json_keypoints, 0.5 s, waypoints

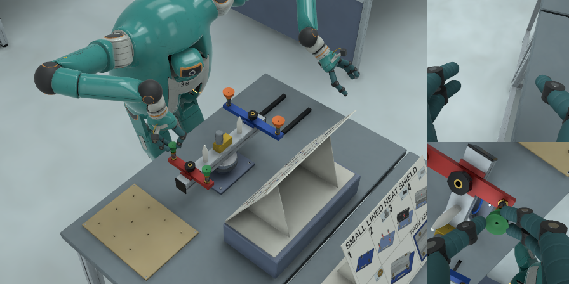R 399 -302 198, 10 15 -98, -78 -60 -18, 19, tips 0 -22 145, 12 11 147, -12 17 146. L 541 429 100, 70 26 -67, 35 -94 -1, 90, tips 0 54 146, 12 -53 147, -12 -53 146. Base. Camera 1457 -1041 1560, -52 45 -73, 68 74 -3
{"right": {"points": [386.8, -320.5, 316.1, 414.4, -290.3, 201.6, 383.9, -314.0, 194.7], "thumb": [0.0, -22.4, 145.3], "index": [11.5, 11.3, 147.1], "middle": [-11.5, 16.6, 145.8]}, "left": {"points": [457.4, 397.3, 179.7, 559.8, 377.4, 98.9, 521.9, 480.5, 100.2], "thumb": [0.0, 54.3, 145.7], "index": [11.5, -52.8, 146.6], "middle": [-11.5, -52.7, 146.4]}, "base": [0.0, 0.0, 0.000]}

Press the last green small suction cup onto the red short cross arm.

{"right": {"points": [386.9, -320.4, 313.6, 408.4, -294.9, 197.7, 390.0, -309.2, 193.5], "thumb": [0.0, -2.4, 137.8], "index": [11.5, -5.6, 139.6], "middle": [-11.5, 5.7, 141.8]}, "left": {"points": [457.3, 397.1, 179.8, 559.8, 377.2, 99.1, 521.8, 480.4, 100.3], "thumb": [0.0, 54.5, 145.7], "index": [11.5, -53.2, 146.5], "middle": [-11.5, -52.5, 147.0]}, "base": [0.0, -0.1, 0.000]}
